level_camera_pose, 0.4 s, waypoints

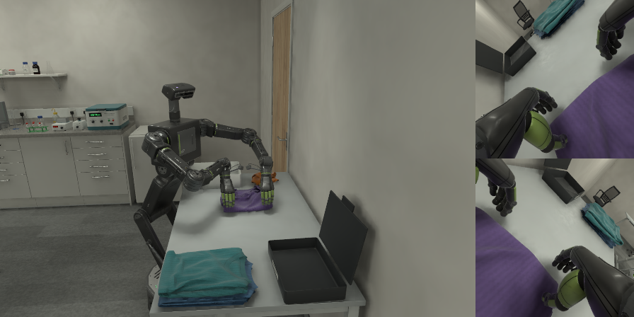R -60 789 1700, -3 99 11, 26 11 -96, 56, tips 15 12 124, 21 82 125, 4 82 125, -12 82 122, -27 85 109. L 135 788 1721, 0 99 11, 2 -11 99, 56, tips 15 -11 124, 21 -82 125, 4 -82 125, -13 -83 121, -28 -85 109. Base. Camera 852, -1 30 95, 100 2 0
R485697675497599511526511404056t500500500i500500500m500500500r500500500l500500500 L534697680500599511502489599056t500500500i500500500m500500500r500500500l500500500 B500500500

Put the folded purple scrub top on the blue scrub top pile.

R484706675497599511526511404056 L534706679501599511501489599056
